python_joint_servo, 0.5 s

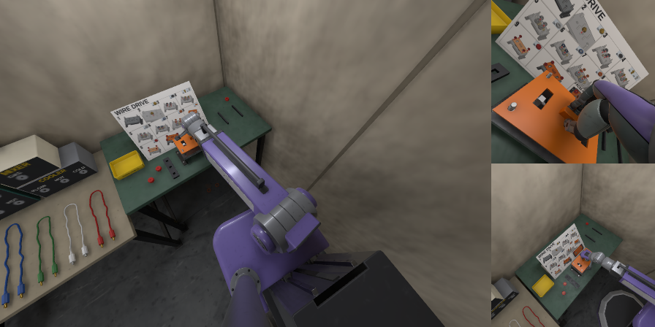R joints -12 86 42 -7 -49 2, 670 126 121, 2 -10 -99, 98 19 0, 11, tips 14 35 122, 23 61 123, 6 60 123, -8 28 65, -18 31 56. Torso joints 713. Base. Camera 16 141 826, 45 -23 -86, -46 -89 0
arm.servo_j([-0.212, 1.493, 0.042, -0.122, -0.847, 0.037])
arm.gripper.move(0.011)
arm.move_thumb(0.014, 0.035, 0.122)
arm.move_index(0.023, 0.061, 0.123)
arm.move_middle(0.006, 0.060, 0.123)
arm.move_ring(-0.008, 0.028, 0.065)
arm.move_little(-0.018, 0.031, 0.056)
torso.move(0.713)
base.move(0.000, 0.000, 0.000)

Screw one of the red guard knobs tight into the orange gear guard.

arm.servo_j([-0.275, 1.533, 0.037, -0.093, -0.890, 0.061])
arm.gripper.move(0.036)
arm.move_thumb(0.015, 0.022, 0.122)
arm.move_index(0.024, 0.075, 0.123)
arm.move_middle(0.006, 0.073, 0.123)
arm.move_ring(-0.009, 0.030, 0.074)
arm.move_little(-0.017, 0.031, 0.065)
